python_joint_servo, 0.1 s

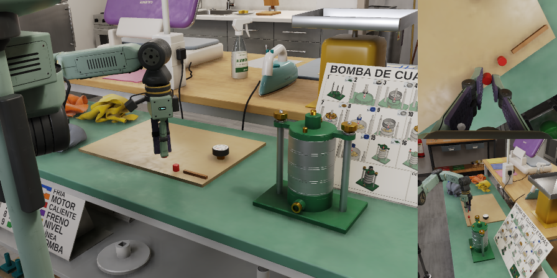R joints -67 93 79 130 81 97 155, 585 12 64, 0 0 -100, -63 -77 0, 15. Torso joints 619. Base. Camera -210 -719 495, 75 55 -36, 58 -81 -4
arm.servo_j([-1.174, 1.618, 1.374, 2.276, 1.407, 1.686, 2.710])
arm.gripper.move(0.015)
torso.move(0.619)
base.move(0.000, 0.000, 0.000)

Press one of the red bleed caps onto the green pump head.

arm.servo_j([-1.171, 1.634, 1.343, 2.261, 1.374, 1.703, 2.715])
arm.gripper.move(0.007)
